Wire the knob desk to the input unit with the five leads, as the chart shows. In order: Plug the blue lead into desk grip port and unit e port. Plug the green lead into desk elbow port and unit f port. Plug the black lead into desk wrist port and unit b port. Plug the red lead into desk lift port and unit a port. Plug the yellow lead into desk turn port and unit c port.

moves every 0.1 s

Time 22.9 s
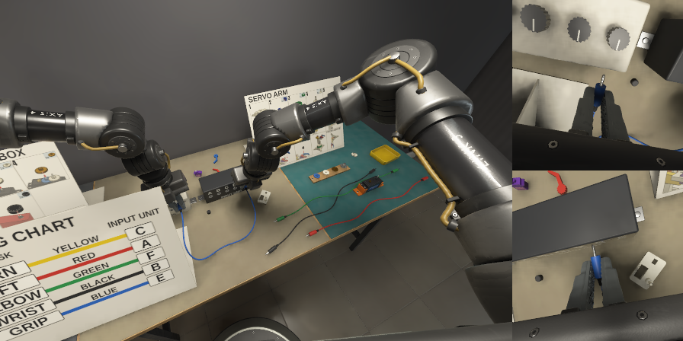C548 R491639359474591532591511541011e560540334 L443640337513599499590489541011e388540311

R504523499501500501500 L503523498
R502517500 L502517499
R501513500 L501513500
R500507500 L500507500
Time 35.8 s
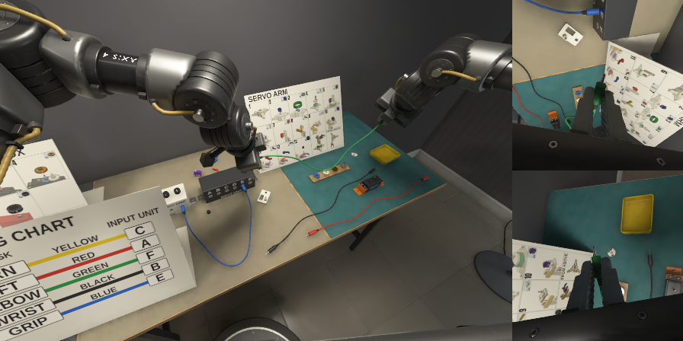C548 R609600401520579558568531434011e629533310 L502599353525584548479456587011e426521320

R464498478499485497500 L456496499508513512500
R464504475498485496500 L454502503506514514500
R465507475497485495500 L454507508505514514500
R463511474497485495500e496496503 L451512516504513514500
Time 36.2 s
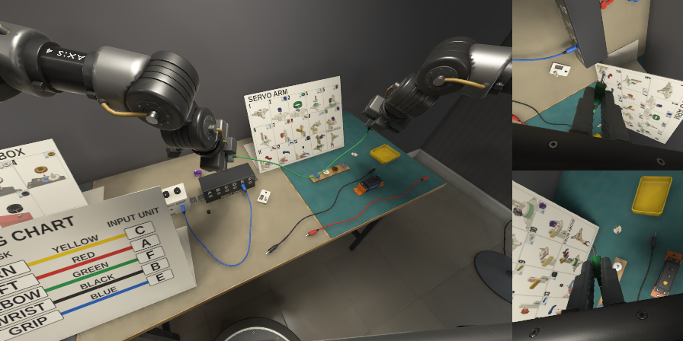C548 R592599390511579560584526452011e630532309 L482598354520582553508444583011e412519317

R461512476497485496500 L450515522503512513500
R459512478498486496500 L450516527503512512500
R458514479498486496500 L451519528502513512500e466517490
R454514481498486497500 L453519528500514511500e469515489
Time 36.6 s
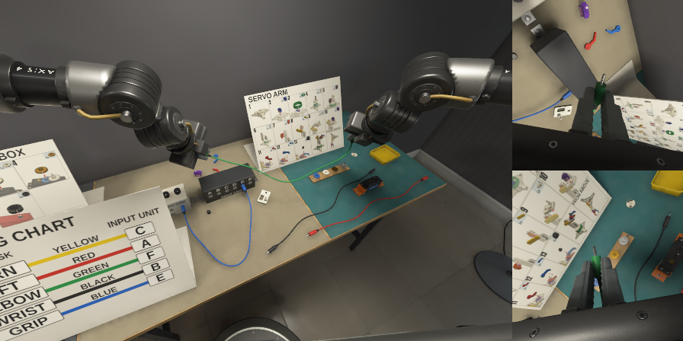C548 R578604382504580560592520467011e626532312 L465604362515583554529444578011e397526313

R451515482497485497500 L454519524498514511500e473513489
R447514483498484498500 L457518514496515510500e476510489
R444513483498484498500 L462516503494515509500
R443510485499484499500 L468513490492515508500
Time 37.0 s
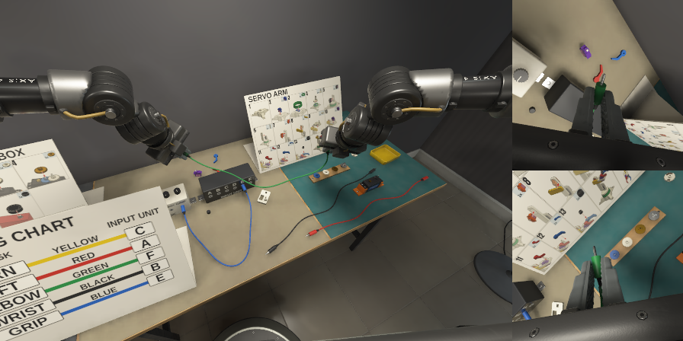C548 R558610375495582557598515487011e616532320 L446612370513587547552454572011e387530308

R444510487499485499500e466501519 L474511479490515507500
R446509489499485499500 L479509470488516506500
R447509489500485499500 L482508465487516504500
R447510490500486500500 L484509460486515503500
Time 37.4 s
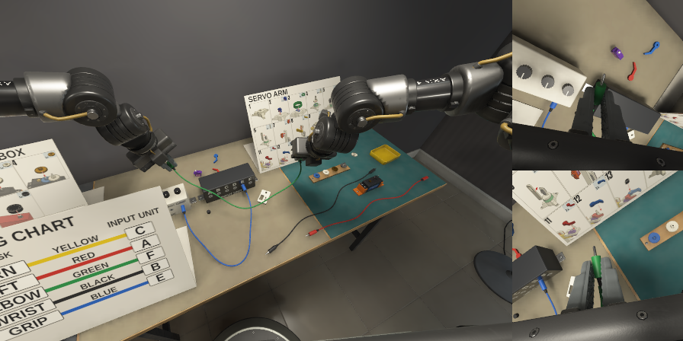C548 R535614369485583554599513508011e602534327 L436617361513594531571469564011e381530304

R448511490501486500500 L487510457486514502500
R449514491501486500500 L489512454486514501500e490498491
R450518492501487501500e467515511 L491515453486515500500
R454528492501488501500 L491525455487514500500
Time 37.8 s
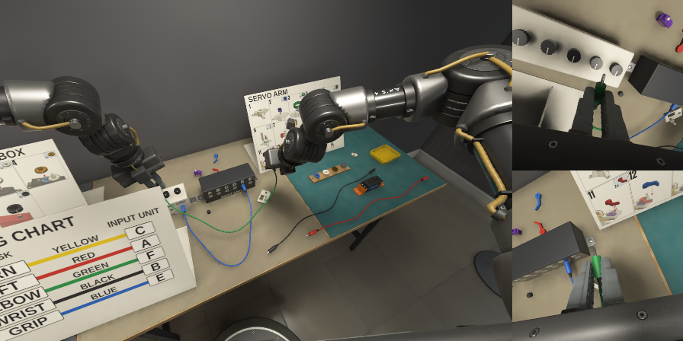C548 R514619365475583551596512527011e588539332 L431621344515598510583482553011e376530300

R460536493502489501500 L493534460488512499500
R473542496502492501500 L495541472491508499500
R485544498 L497542484495504499500
R495539499500498500500 L499537493498502500500
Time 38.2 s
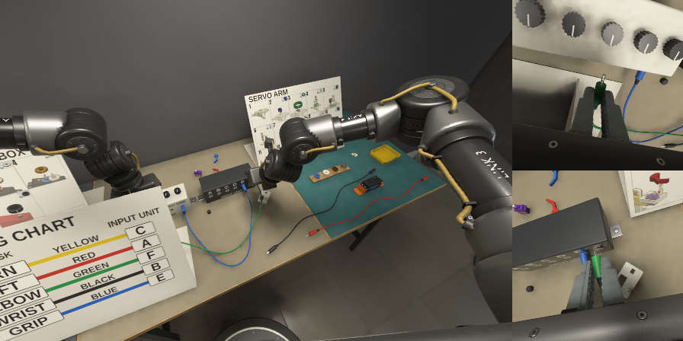C548 R500634363468581548591512540011e580553335 L428635330517598493590488542011e375539301

R499530499e497522499 L500529497
R501522499e499514499 L501522499
R501517499 L500516499
R501508500 L500508500
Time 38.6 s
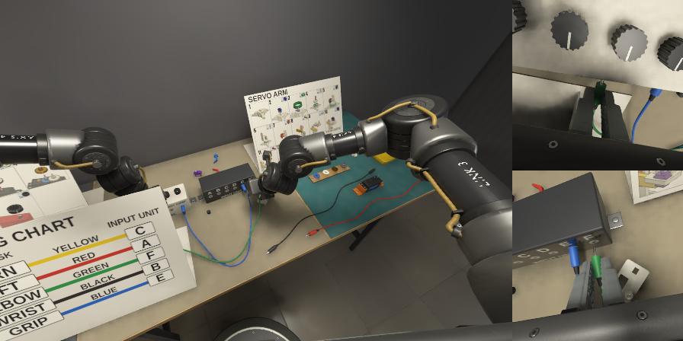C548 R499646363467581548591512541011e579560334 L428648329516598492590488541011e375546303

R501504500
L500500500
hold
hold
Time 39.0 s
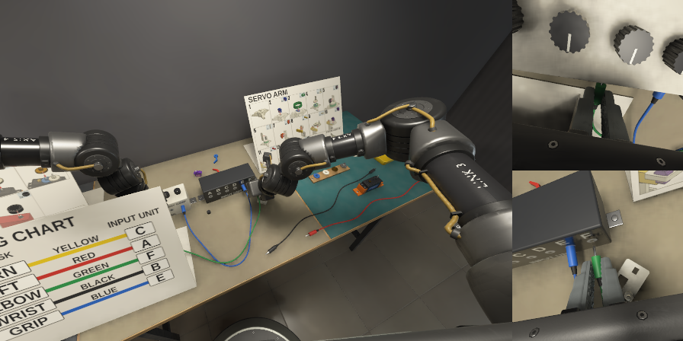C548 R499647363467581548591512541011e579561334 L428648329516598492590488541011e375547303

R499499501 L499499502
R498498503 L498499504
R497499505 L498499506
R498499505 L498500505
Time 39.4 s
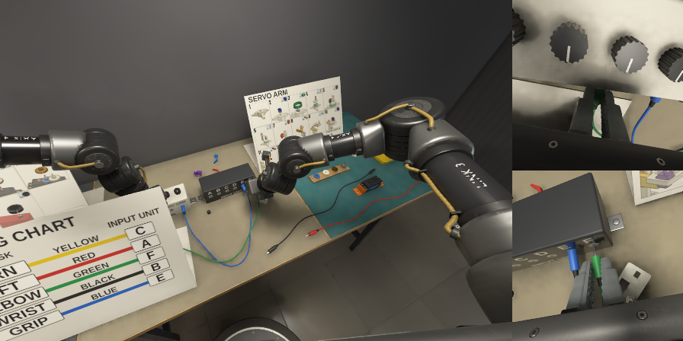C548 R498647364467581548591512541011e578561334 L427648330517598492590488541011e375547303

R498500506 L498500506
R498500506 L497500506
R497500506
L498499504
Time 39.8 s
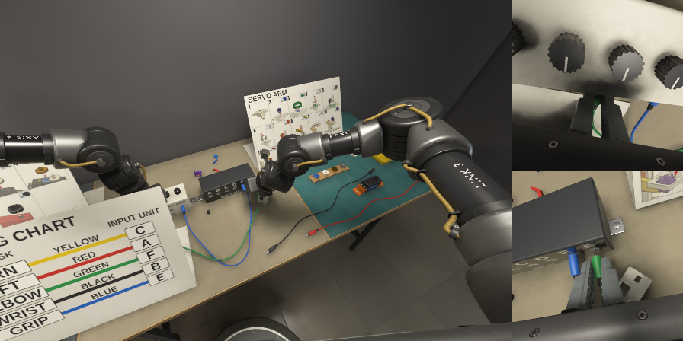C547 R497647366467582548591512541011e577561335 L427648332517598492590488541011e376547304

hold
hold
hold
hold
R498500503 L498499504
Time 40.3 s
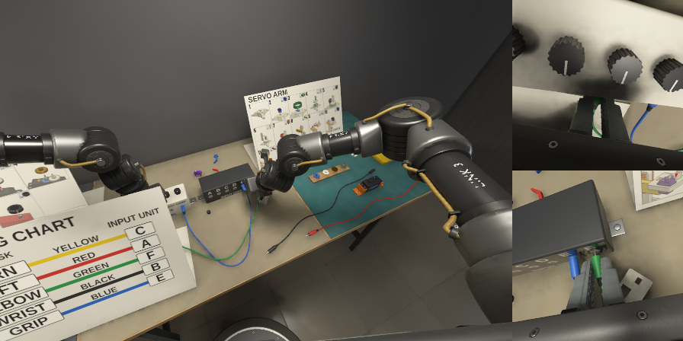C548 R497647366467581548591512541011e577561335 L427648332517598492590488541011e376547303

R497500506 L497499507
R496501508 L496499509
R496501510 L495499510
R495501511 L495499512
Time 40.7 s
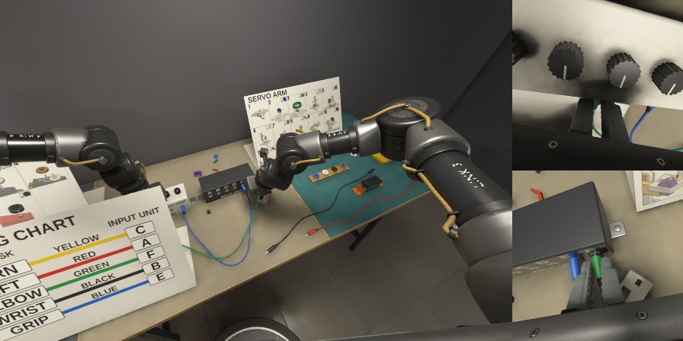C547 R496647368468582547590512541011e576561336 L426648333517598491591488541011e376547305

R494501513 L494499514
R494501512 L494499513
hold
R497500506 L497499507
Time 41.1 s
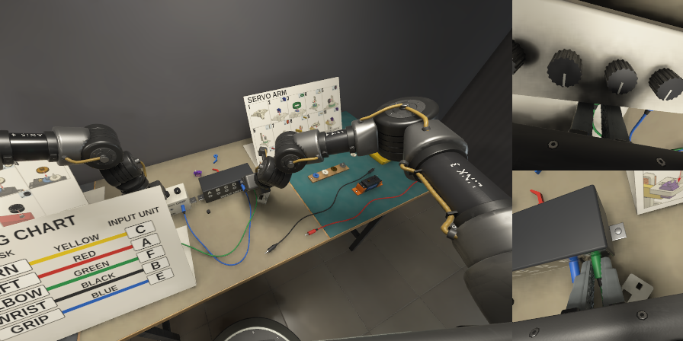C547 R496647369468582547590512541011e574561336 L425648335517598490591488541011e376547306

R499500502 L499499503
R500500500 L500499500
R500500498 L500499499
L500499499
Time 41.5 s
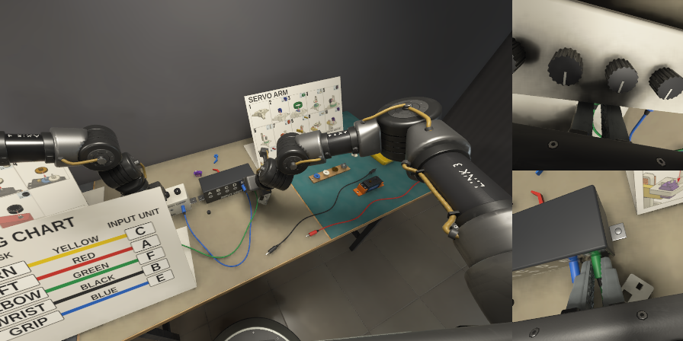C548 R497647367467582548591512541011e577561334 L426648333517598492590488541011e376547303

hold
L500499499
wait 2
R500500498500500500510 L500499499500500500510
hold
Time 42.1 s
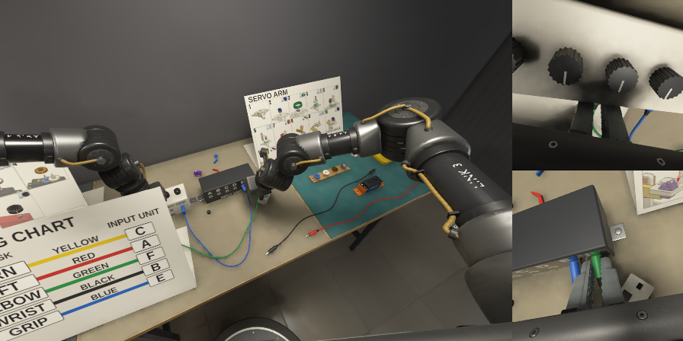C548 R497647367467581548591512540011e577561334 L426648333517598492590488541011e376547303

hold
hold
R501494500 L501494500e500492500
R502484499 L501484500
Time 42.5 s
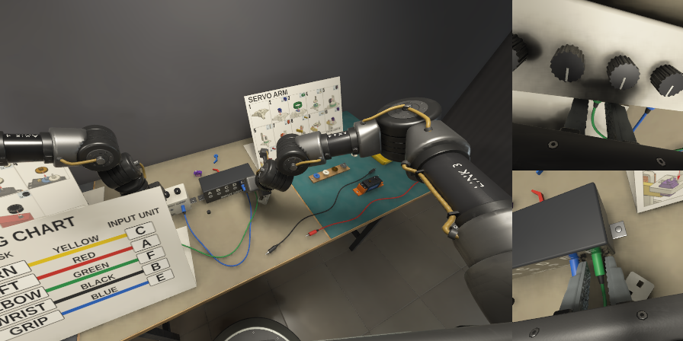C548 R497647367467581548591512541021e577561335 L426648333517598492590488541021e376546303

R505471498500501500500 L503469502502498501500
R509461497500503501500e508470500 L504456505505496502500
R515457497500505501500e511466500 L505448511507494502500
R520460499500507500500e512467497 L507446517510491502500
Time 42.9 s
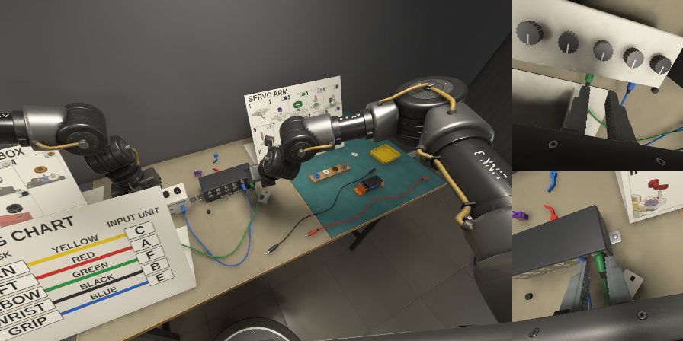C548 R500632366468581549592513537021e580550335 L427631335515599499589487545021e375535301

R525466501499508500500 L509450522512488502500
R528474502499509501500 L511457524513486502500
R529478504499510501500 L513461523513486501500
R531482504499511501500 L515464519513485500500
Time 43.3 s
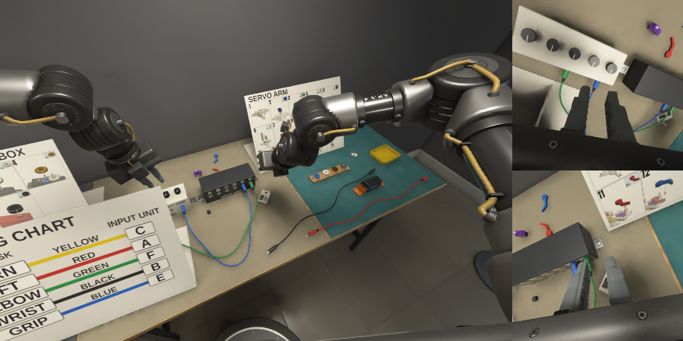C548 R511620366474581552596515526021e587541333 L432613344511598519579480557021e376525299

R534484504499512501500 L518467513512485498500e511479500
R536485503499512501500 L522469507511484497500
R539485504499512502500 L526472500510484495500
R541486503499513502500e525487489 L531475493508484493500
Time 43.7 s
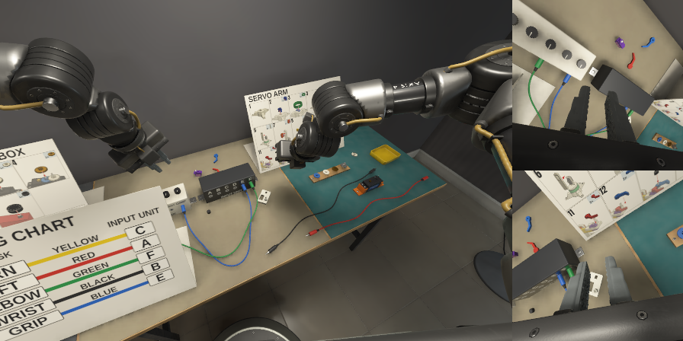C548 R526614368481581555598517509021e597536329 L440600348509593536564467569021e381517299

R542487504499514502500e524486488 L534480486506483492500
R542488504498514502500 L536483481504483491500
R543490504498514502500 L537489478503484489500
R544492503498514502500 L538494477501484488500
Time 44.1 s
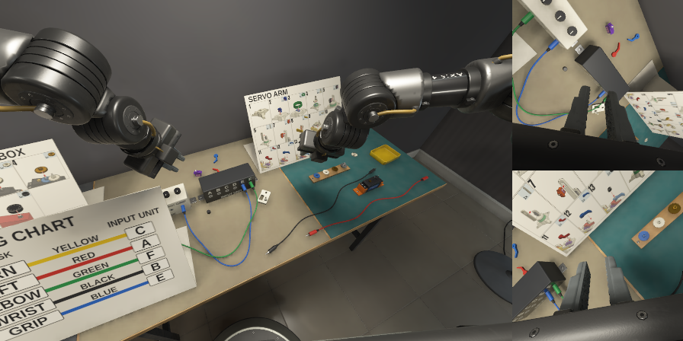C548 R543609370489582556597520489021e608531324 L454593341511588545542455579021e391509303

R544495504499514501500 L538501476499484488500e537486512
R544498505499514501500 L538506477498484488500
R543501505499513501500 L537511480497484488500
R542503505499514502500 L537516482496484488500
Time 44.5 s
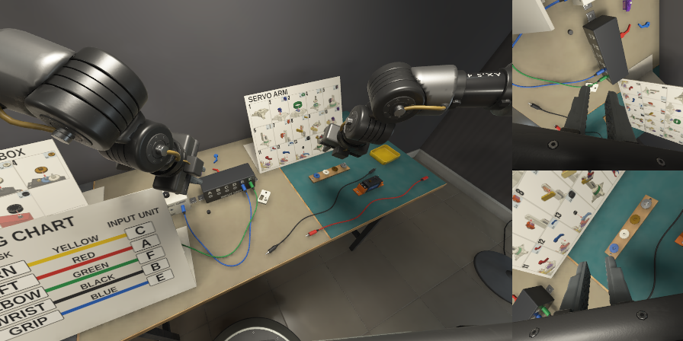C548 R559608372497583556594522473021e618532318 L468594333515587547518451585021e407505308

R541506506498514502500e518504488 L536519484494485489500
R541508507498514501500e514503490 L535522485493485489500
R539510508498513500500 L533523487492485490500
R537511508497513500500 L532525487491485491500
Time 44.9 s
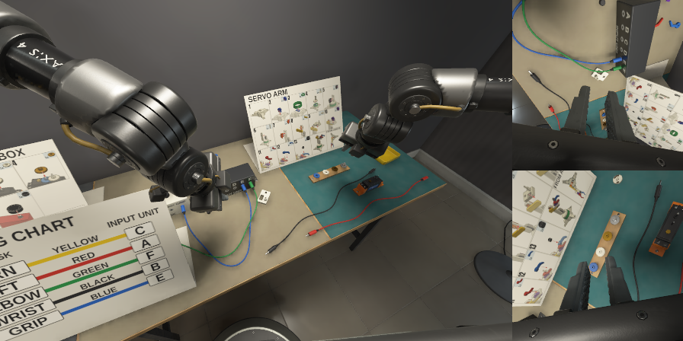C548 R577611375507584553585523453021e625534313 L484603326518589542489459591021e423509315

R536513509496514500500 L532524487490485492500
R535514509495514499500 L531523487489485494500
R533514510494514498500 L530522487488485495500
R530514511493513498500 L528521488488485496500e530515505
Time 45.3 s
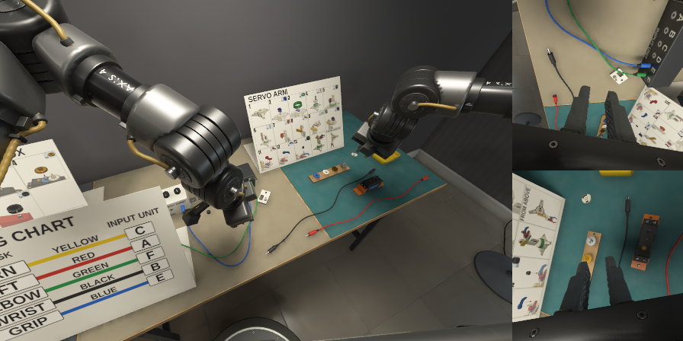C548 R590616378516587546576519438021e626537313 L495612321519592534469473591021e437517319

R528515511493513498500 L527519488488485498500e529514504
R527517511493514497500 L526519488487485499500
R527519511493514496500 L526520487486486500500
R525522511492513496500 L524523488487486501500
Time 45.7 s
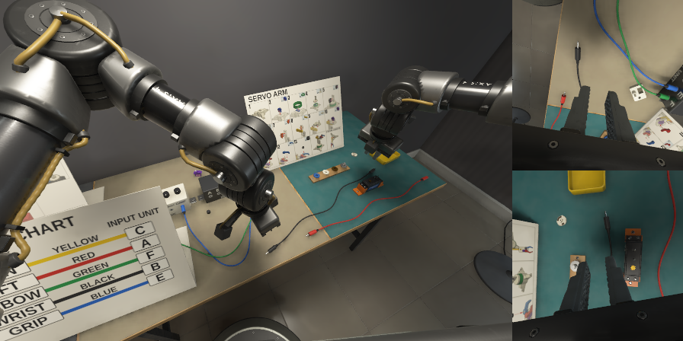C548 R603624383528591531561508421021e620540318 L508621316514597519447491584021e448524321

R520523509494510496500 L520524490489488501500
R514524506496507497500 L514524493493492501500
R508522503498504498500e488512508 L507522496496496501500
R503517501e492509506 L503518498
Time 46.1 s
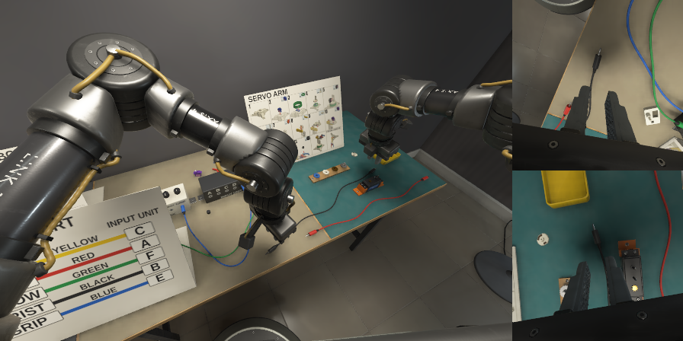C548 R609633386534592521552500415021e613546323 L514631313511599509437500577021e455534322

R500511500 L501512499
hold
hold
hold
hold
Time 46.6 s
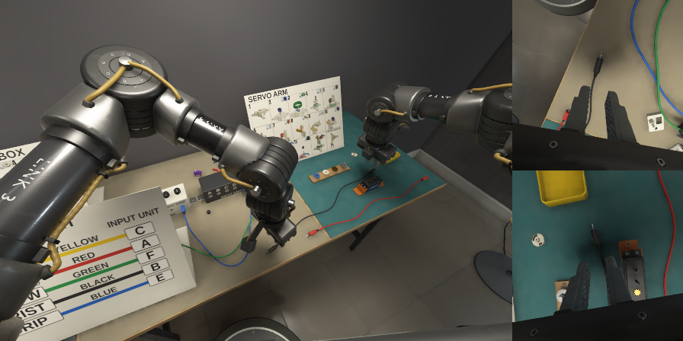C548 R609636386535591521552500414021e612547324 L514634313511599509437500577021e456536322

L499500500
hold
L499500500
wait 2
R509510506500498499500 L501511500500501500500
R517520511500495499500 L502523500
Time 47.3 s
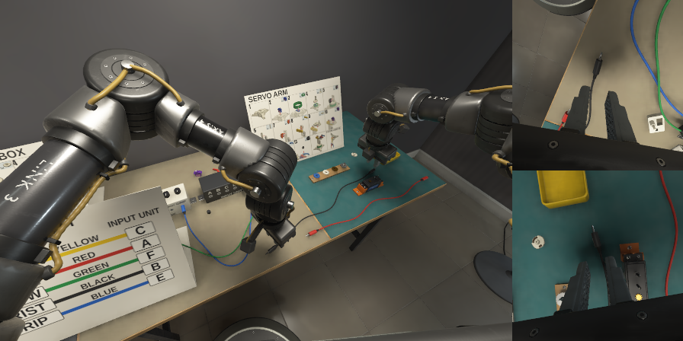C547 R612639388535591522553500415021e612548324 L515637313511599509437500578021e456538323

R520527513500494500500 L503531500499502500500e507522501
R518528512500495500500 L503532501500502500500e502529502
R513525508500496500500 L502528499e499534503
R508520505 L501524499500501499500
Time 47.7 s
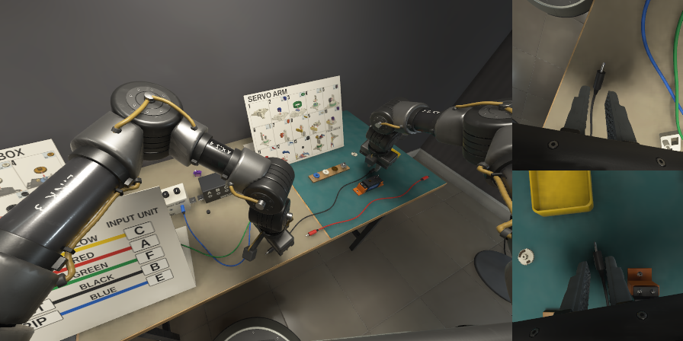C548 R617648392533591523558499419021e611555324 L515648312511599508439500579021e457549323

R504514503 L500518500
R502513501500499500500 L500515499
R501510501 L501511499
R501508500 L500509500
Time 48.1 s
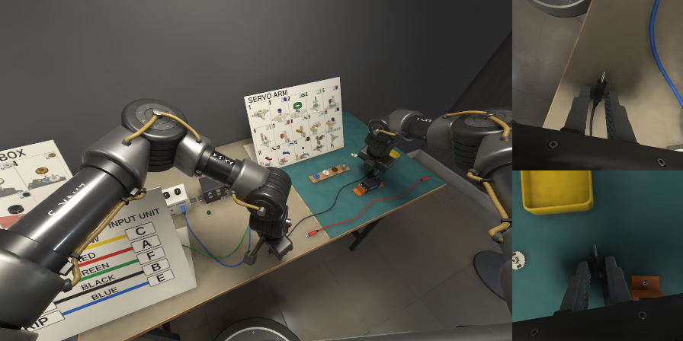C548 R619655393533591524559499420021e610560325 L516655312512599508439501579021e457556323

hold
R500501500 L499501500
L500500500
R500501500500500500479 L501500500500500500479
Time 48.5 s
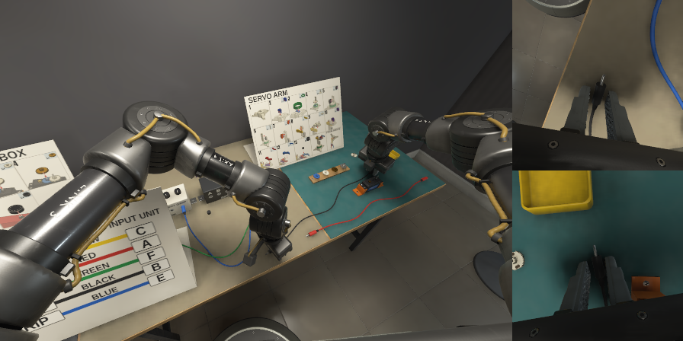C548 R619656393533591524559500420020e609561325 L516656313512599508439501579021e457558323

hold
hold
hold
hold
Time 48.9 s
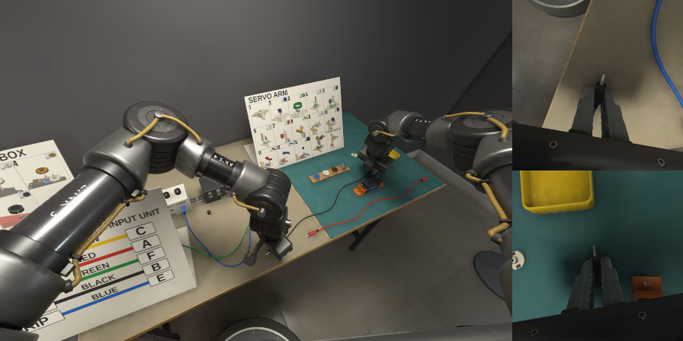C548 R619656393533591524560500420010e610561325 L516656313512599508439501579011e457558323

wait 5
L501500500
hold
hold
hold
R499489498500500500500 L501488501
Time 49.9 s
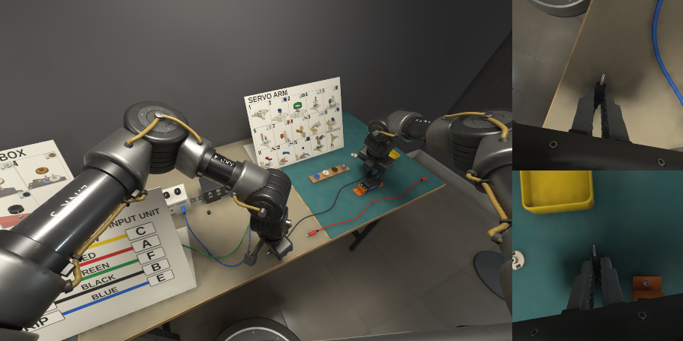C548 R619655393533591524560500420010e610561325 L516656313512599508439501579011e457558323

R496476497 L501475502501501500500
R490459498502499501500 L500460504502502500500
R485450497503497502500 L497451504504503499500e493459500
R480444498505496503500e517463489 L493446506506504498500e485454500
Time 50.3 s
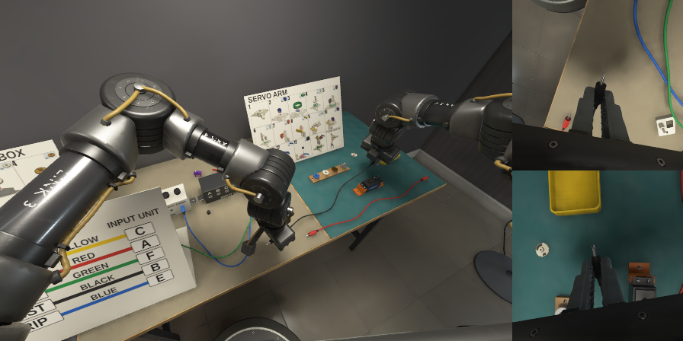C548 R614638392531591528562503421010e615550322 L515639314513598512442498581011e456545324

R477444497505495503500 L488446507508505497500e480454498
R472446498506494503500 L484448508509507497500e476456496
R468447498507493504500 L480449508511509497500e472456494
R464450497508491504500 L476452508512511498500e468459492
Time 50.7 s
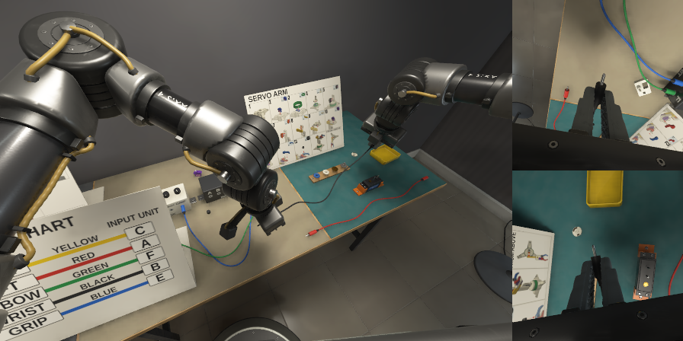C548 R605619391525589537567512427010e620537317 L510620317518596522449490585011e446527322

R462452496508490504500 L473453508513512499500e467460489
R458457493508489504500 L470455508514513501500
R455461490507488503500 L468458508514514502500
R454468487506487502500 L468463509513514504500
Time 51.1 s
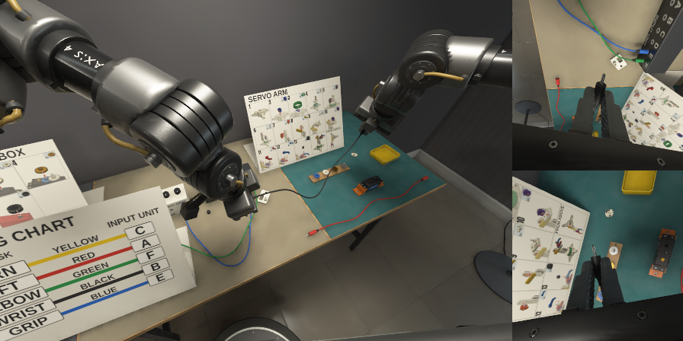C548 R588601388514585550576523440010e623528314 L498601320524590536465473590011e432512317

R453474484504486501500 L468468510512515507500
R453482482502486501500 L469474513510515509500
R452486481502487500500 L469480515509515510500
R452492480501487500500e484488507 L468487519508515511500
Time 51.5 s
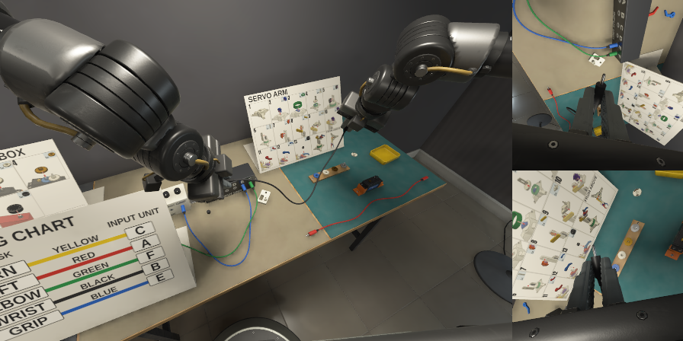C547 R570592381503583556586527456010e620524314 L485590325523587544489457590011e417505311

R450497480500487500500e481489509 L467493525507515512500
R449501482500487500500e477493512 L467502532506515512500
R447505484500487500500e473497515 L466509538505515512500
R447508487500487500500 L467516543504514512500
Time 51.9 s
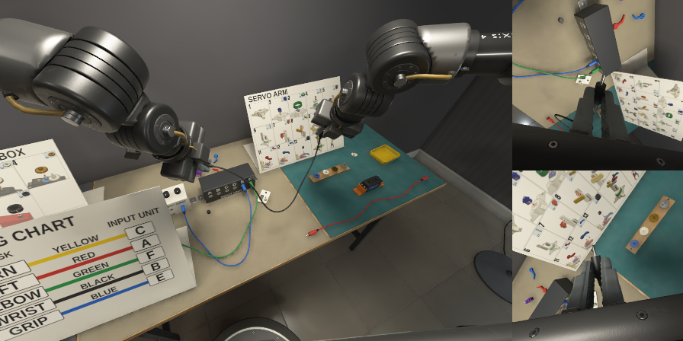C548 R546593372492582556593526475010e611520319 L470591340517586547519450585011e403510309

R449510489500488500500 L468520545503513511500e474526500
R450511491500488500500 L469525545502513510500e477528501
R450513491499489500500 L470527543501514510500e480528501
R447515491499488500500 L470530538499515509500e484528501
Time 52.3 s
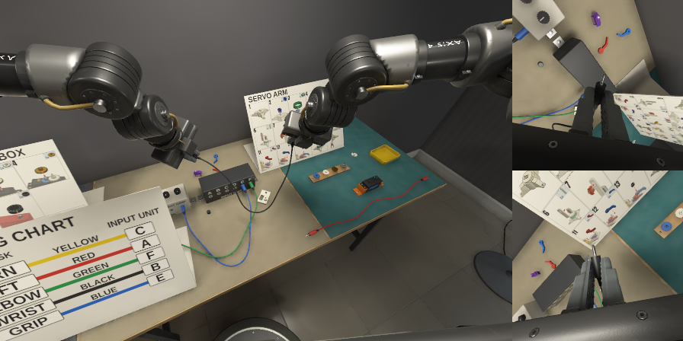C548 R528597369484583554596526489010e597522326 L459600355514588546539453579011e393521309

R445517490499487499500 L471531533497516509500
R446518489499487498500 L473529521495516508500
R447518488499487498500 L476525508493517507500
R451518486498487497500e460509509 L479520492491517505500
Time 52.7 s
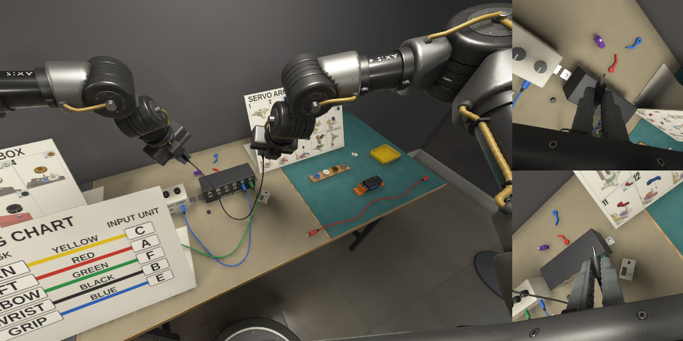C548 R503605363476584548597523508010e580526331 L447612364513593534563465569011e389529309

R455517485498487497500e461508506 L482516480490517504500
R458518484497487497500 L485514470489517503500
R460520483497487497500 L487513463488516501500
R461523483497487497500 L488514459487516500500
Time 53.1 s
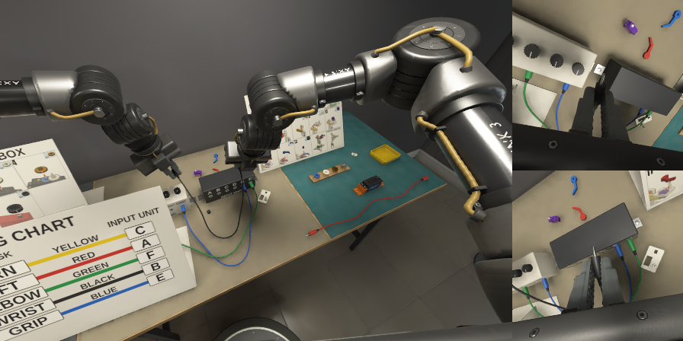C548 R486613357472587540595519525010e565531333 L441618352516597516579477557011e383531307

R463528483498488496500 L489518455487516500500e487505492
R467536485498489497500 L490526456488515499500e489511494
R472544487498490498500 L493535461489513498500e491518497
R482550491498493498500 L495543472492509498500
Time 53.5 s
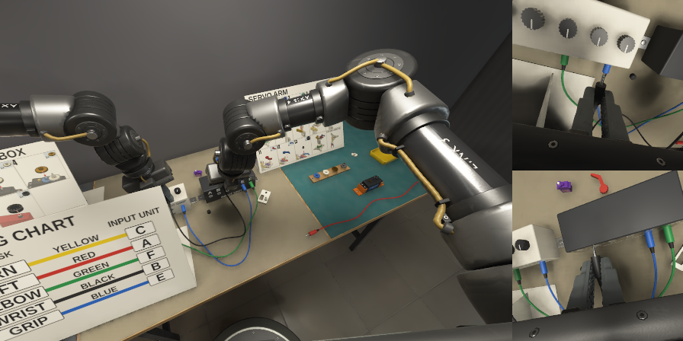C547 R475626352471590533591516537010e552541334 L437628337519598499588484544011e379536304

R490548495499496499500 L498543485495505499500
R497540498 L499538493
R499531499 L500530497
R501522499e497513499 L500522499
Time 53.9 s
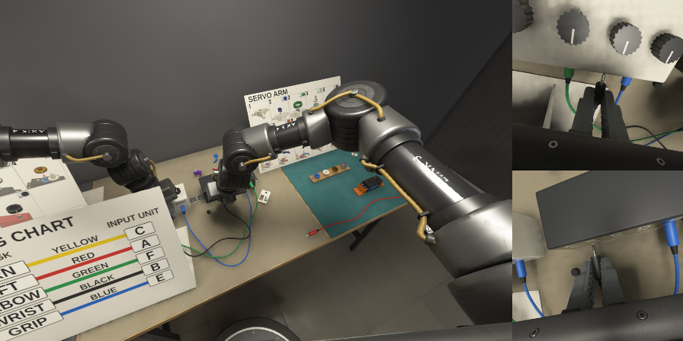C548 R471643350471590531590515540010e548553333 L436643332520598493590485541011e379546305

R501516499e499509500 L500516500
R500508499 L500509500
R500504500
hold
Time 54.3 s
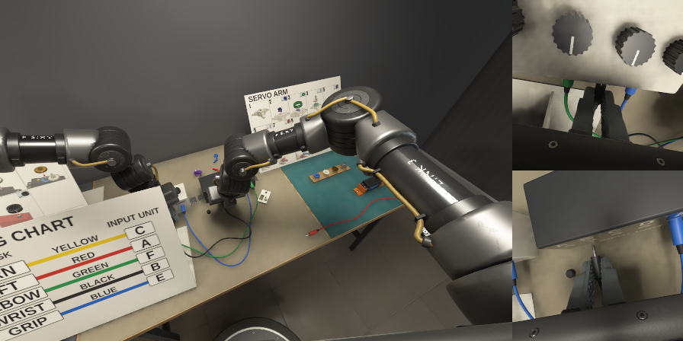C548 R471647350471590531590515540010e547556333 L436648332520598494590485541011e379549306

hold
hold
R500499502 L499500502
R499499504 L499500504
R498499505 L498500505
